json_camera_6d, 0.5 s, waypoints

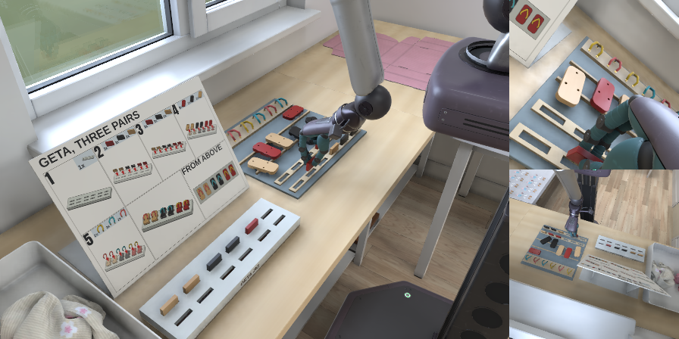R 144 -25 1088, -4 77 64, -80 -41 44, 3, tips 15 36 125, 25 54 126, 7 55 126, -10 41 57, -22 41 52. Base. Camera 703, 0 -79 -61
{"arm": {"position": [0.144, -0.025, 1.088], "rotation": [-0.602, 0.488, -0.632, -0.797, -0.412, 0.441], "gripper": 0.003, "thumb": [0.015, 0.036, 0.125], "index": [0.025, 0.054, 0.126], "middle": [0.007, 0.055, 0.126], "ring": [-0.010, 0.041, 0.057], "little": [-0.022, 0.041, 0.052]}, "base": [0.000, 0.000, 0.000]}

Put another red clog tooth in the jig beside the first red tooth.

{"arm": {"position": [0.082, 0.004, 0.997], "rotation": [-0.589, 0.447, -0.673, -0.795, -0.468, 0.385], "gripper": 0.000, "thumb": [0.017, 0.050, 0.121], "index": [0.022, 0.047, 0.123], "middle": [0.006, 0.048, 0.123], "ring": [-0.011, 0.042, 0.056], "little": [-0.022, 0.042, 0.051]}, "base": [0.000, 0.000, 0.000]}
